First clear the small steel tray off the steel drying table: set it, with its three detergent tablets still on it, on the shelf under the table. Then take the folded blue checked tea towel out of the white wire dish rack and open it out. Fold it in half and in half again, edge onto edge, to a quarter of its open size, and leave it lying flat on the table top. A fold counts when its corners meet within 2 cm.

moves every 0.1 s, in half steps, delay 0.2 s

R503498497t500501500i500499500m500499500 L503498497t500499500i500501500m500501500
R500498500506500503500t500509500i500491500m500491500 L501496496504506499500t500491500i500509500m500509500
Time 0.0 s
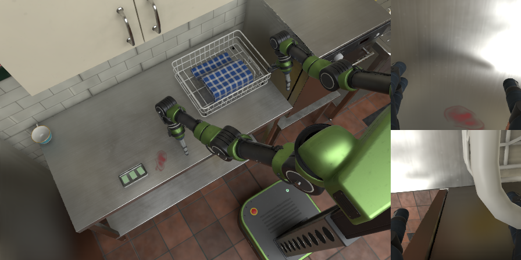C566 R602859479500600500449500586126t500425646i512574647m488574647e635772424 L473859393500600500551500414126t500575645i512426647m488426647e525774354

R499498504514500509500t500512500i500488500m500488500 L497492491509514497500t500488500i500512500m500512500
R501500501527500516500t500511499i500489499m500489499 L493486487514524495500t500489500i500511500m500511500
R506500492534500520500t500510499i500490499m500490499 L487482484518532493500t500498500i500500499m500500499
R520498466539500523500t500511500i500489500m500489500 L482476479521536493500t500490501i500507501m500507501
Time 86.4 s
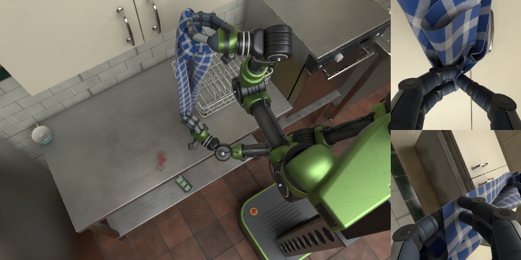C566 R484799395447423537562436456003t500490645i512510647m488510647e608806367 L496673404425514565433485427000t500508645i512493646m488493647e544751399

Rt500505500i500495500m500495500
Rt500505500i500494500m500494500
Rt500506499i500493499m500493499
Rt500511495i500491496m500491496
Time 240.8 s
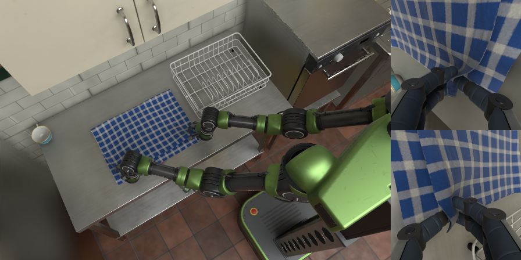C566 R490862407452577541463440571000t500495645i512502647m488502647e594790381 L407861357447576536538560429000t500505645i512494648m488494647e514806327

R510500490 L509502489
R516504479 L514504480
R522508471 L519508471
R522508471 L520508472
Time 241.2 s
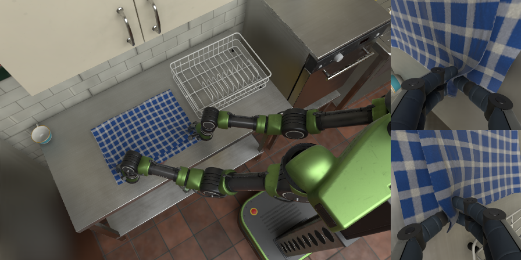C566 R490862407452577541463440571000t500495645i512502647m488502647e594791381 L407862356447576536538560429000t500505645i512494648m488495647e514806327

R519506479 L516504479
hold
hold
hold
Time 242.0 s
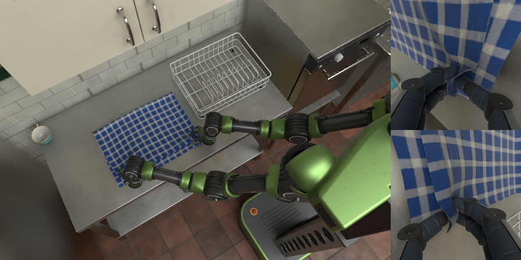C566 R493863402452577541463440571000t500495645i512502647m488502647e598796378 L410863352447576536538560429000t500505645i512494648m488495647e518809324

L499498501
hold
hold
hold
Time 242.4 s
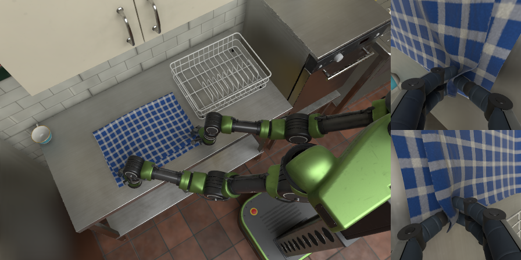C566 R493863402452577541463440571000t500495645i512502647m488502647e598796378 L410863352447576536538560429000t500505645i512494648m488495647e517809324

R493474515504498504500 L493476515503498503500
R481450532510494507500 L480450534508496506500
R470424552515490513500 L467422555514494509500
R462410562520488514500 L460410567517494509500
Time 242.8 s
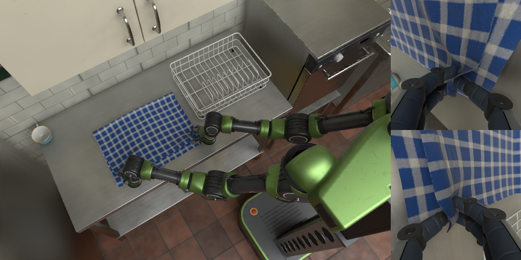C566 R492862403451576542464438570000t500495645i512502647m488502647e598796378 L409862353446576537538561430000t500505645i512494648m488495647e517809324

R460402570521488516500 L457402573520492509500
R458398572521486516500 L455398574520492509500
R460400570520486517500 L457398576520492509500
R460398570518484519500 L458396574520490512500
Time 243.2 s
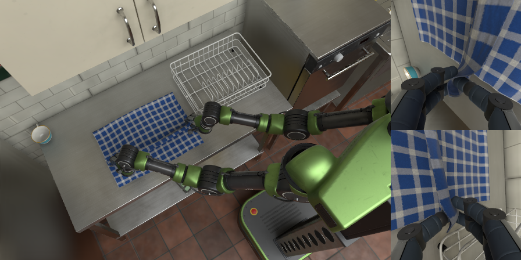C566 R485847414442567546464429560000t500495645i512502647m488502647e597794381 L401847365441569541538569438000t500505645i512494648m488495647e512804328

R461398572515482519500 L458398574518488513500
R462396573514482517500 L459396576520488514500
R464398575512480519500 L459396576517488514500
R462398573511480517500 L459398576517488514500t500478488
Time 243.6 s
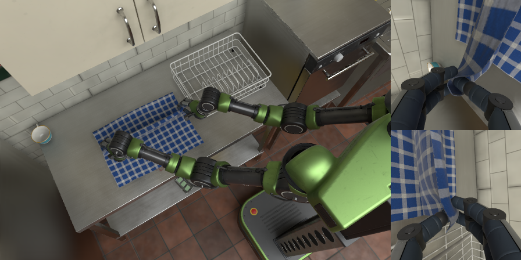C566 R477830426431556546467420549000t500494645i512502647m488502647e594789386 L393830378434561544536578448000t500505645i512494648m488495647e506796333

R464400572511480517500 L461398574517486514500
R465400570511482517500 L462400573518486513500
R471416559510484516500 L468414562517488512500
R481436544508488511500 L478436544511492509500
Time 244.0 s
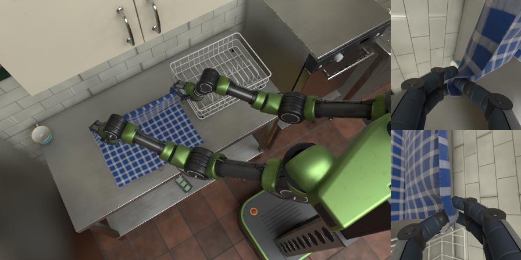C566 R470813439421546540470414540000t500494645i512502647m488502647e591781393 L386813391426551545533585459000t500505645i512494648m488495647e501787340

R500480508503496503500 L498480510503498503500
R520522475499506496500 L517520475494504497500
R536556445493512490500 L535556447490508493500
R545574431490516487500 L542572431487512490500
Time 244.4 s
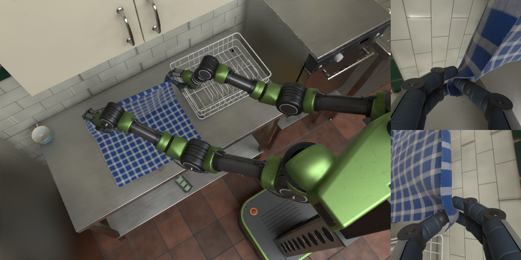C566 R466804445417541537472411535000t500494645i512502647m488502647e589773399 L382804398423545544532588465000t500505645i512494648m488495647e498779344

R548580426489518486500 L546580427486512489500
R549584424490518484500 L546582427485512490500
R549586427490518484500 L548584428485512490500
R549586427490516484500 L548584428483512488500
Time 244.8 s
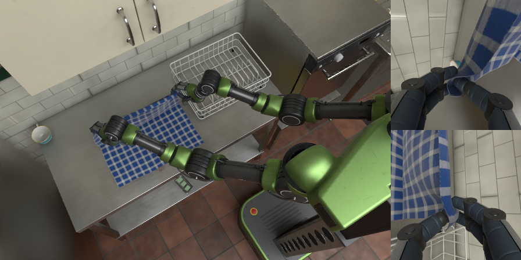C566 R473817434424549542469415543000t500494645i512502647m488502647e592783392 L388817386428553545534583457000t500505645i512494648m488495647e501788339

R549584427489516486500 L548584428485512487500
R548582428489516486500 L546582430483512488500
R546580430487516487500 L545580431486510491500
R543578433487514487500 L542578434486508494500
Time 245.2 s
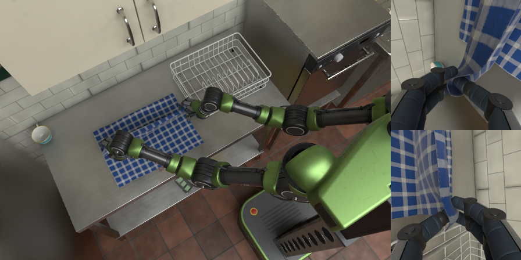C566 R481832422433558546467421551000t500494645i512502647m488502647e596792385 L396832375435562545536577447000t500505645i512494648m488495647e507797333

R542578434486512489500 L542576437486506494500
R543578435486512489500 L540578438486506494500
R543578435483512488500 L542578440486508494500
R542576437486512489500 L540576438486508494500
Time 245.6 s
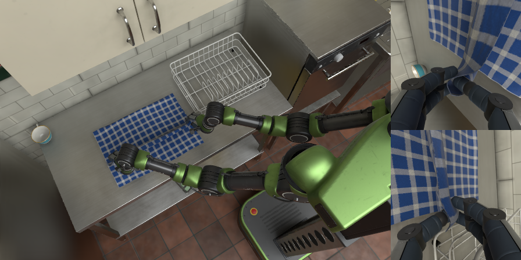C566 R488846411441566547465427559000t500495645i512502647m488502647e600798380 L403846363440568543536570439000t500505645i512494648m488495647e512804328

R537566444487510490500 L536566445487506496500
R532554452489508491500 L529552455490504496500
R522534471 L520534472
L511516486496502499500
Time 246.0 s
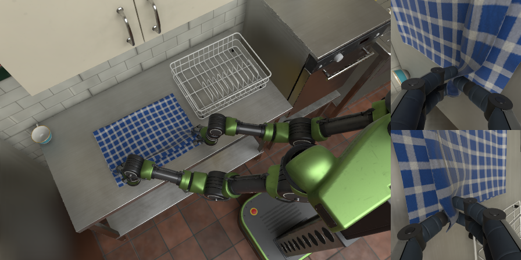C566 R494859400449573545465435567000t500495645i512502647m488502647e603801376 L409859354444573540536564432000t500505645i512494648m488495647e518809324

hold
hold
hold
hold
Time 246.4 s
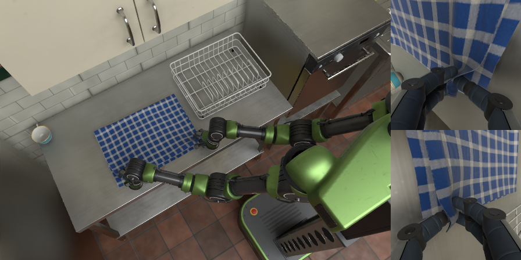C566 R496862398451575544465437569000t500495645i512502647m488502647e604802375 L411862351446574539536562430000t500505645i512494648m488495647e520811323

hold
hold
R503496500e496504501 L503494500e496504501
Re497512500 Le496512501
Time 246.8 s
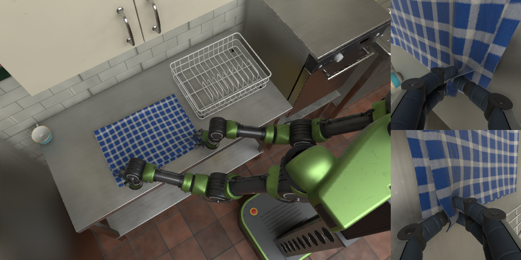C566 R496862398451575544465437569000t500495645i512502647m488502647e604802375 L410862351445574539536562430000t500505645i512494648m488495647e520811323

Re497522500 Le496522501
R504496499e497530500 Le494528500
Re497536500 Le493536501
Re496542501 Le493540501
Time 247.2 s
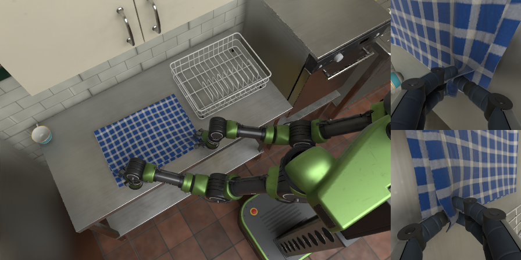C566 R496862398451575544465437569000t500495645i512502647m488502647e604804375 L411862351445574538536562430000t500505645i512494648m488495647e519813323

Re494544500 Le490544501
Re493544501 Le490544501
Re492544500 Le490544501
Re490540501 Le489542503
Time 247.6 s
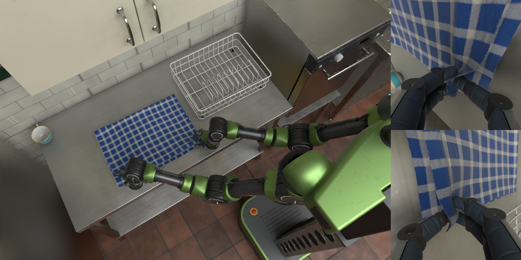C566 R496862398451575543465437569000t500495645i512502647m488502647e604812375 L410862351445574538536562430000t500505645i512494648m488495647e519820323

R503498500e490536501 Le489538503
Re490530501 L501498499e490532501
Re492524500 Le490524501
R503500500
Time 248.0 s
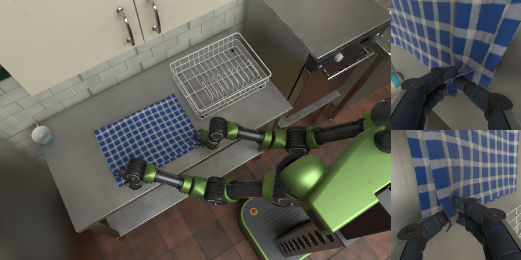C566 R496862398451575543465437569000t500495645i512502647m488502647e603820375 L411862351445574538536562430000t500505645i512494648m488495647e518827323

hold
L504498499
hold
hold
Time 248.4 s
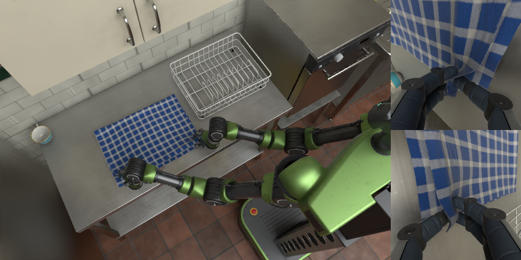C566 R496862398451575544465437569000t500495645i512502647m488502647e603823375 L410862351445574539536562430000t500505645i512494648m488495647e517830323

hold
R506498475 L503498483
R509498452 L502498467
R512500429 L503498452
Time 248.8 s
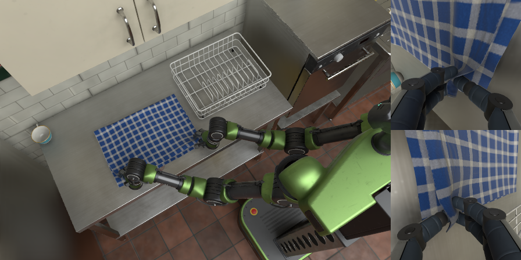C566 R496862398451575544465437569000t500495645i512502647m488502647e603823375 L410862351445574539536562430000t500505645i512494648m488495647e517830323

R512500424 L504498446
R512500421 L504496446
R512500421 L502496448
R514502422 L502498448
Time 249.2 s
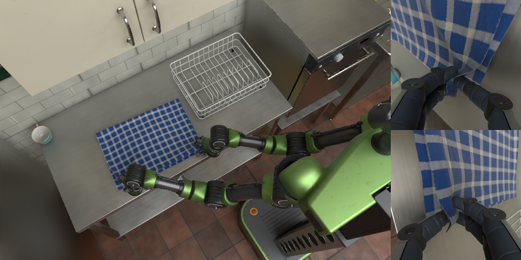C566 R497862387451575544465437569000t500495645i512502647m488502647e604825371 L411862343445574539536562430000t500505645i512494648m488495647e517831321

R514502425500498500500 L503498449500502500500
R514504428 L505498451500504500500
R514504434 L505498456
R515506438500496500500 L505498459500506500500
